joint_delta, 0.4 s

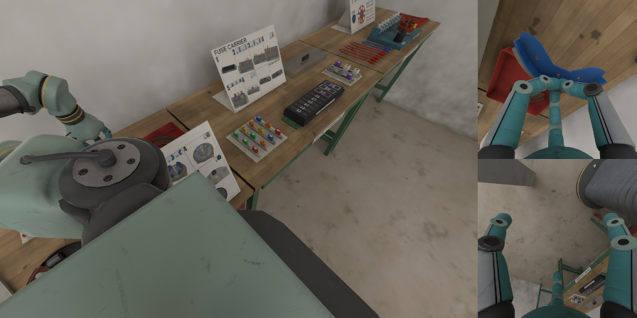R joints -10 123 25 107 -91 111 82, 368 -403 457, -1 0 -100, 0 100 0, 142, tips 0 -82 147, 71 41 147, -71 41 147. L joints 82 137 -104 105 -112 78 106, 16 664 160, 5 4 -100, -94 34 -3, 1, tips 0 7 144, 7 1 140, -7 -9 145. Torso joints 484. Base. Head 48 54. Camera 78 58 670, 39 43 -81, 74 -67 0

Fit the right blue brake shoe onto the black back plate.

R513495495508497505501500 L499504500499502500494525t500477483i477508482m526528471 B421483500
